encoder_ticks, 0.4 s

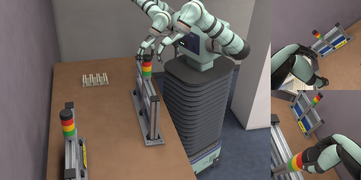R joints 135 34 -91 99 118 -94 125, 461 64 378, -1 0 -100, 100 -5 -1, 41, tips 18 10 105, 18 64 105, 3 64 105. L joints 109 76 -53 77 125 -116 57, 558 330 533, 1 6 -100, -99 14 0, 59, tips 10 -4 104, 18 -76 105, 4 -75 105. Torso joints 220. Base. Camera 1294 1134 1142, -47 -66 -58, -81 58 0
3584,2430,1011,3171,3393,975,3473,41,18,10,105,18,64,105,3,64,105,3286,2915,1440,2928,3474,733,2692,59,10,-4,104,18,-76,105,4,-75,105,220,0,0,2048

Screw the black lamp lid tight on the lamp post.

3598,2418,996,3157,3418,964,3508,26,15,50,91,17,40,97,4,51,101,3286,2916,1440,2929,3474,734,2692,59,10,-3,104,18,-75,106,4,-75,105,220,0,0,2048
